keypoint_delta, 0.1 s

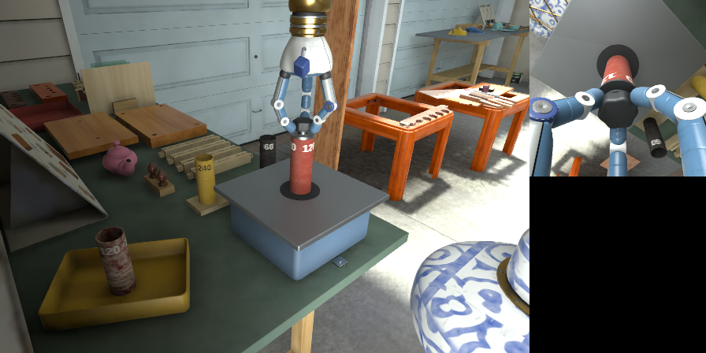R 70 216 611, 0 100 0, -76 0 65, 30, tips 0 -23 146, 21 11 146, -20 12 146. Camera 357, 0 47 88, 100 0 0

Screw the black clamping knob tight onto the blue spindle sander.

R500499500475500500525500500t500515493i479491489m518487489
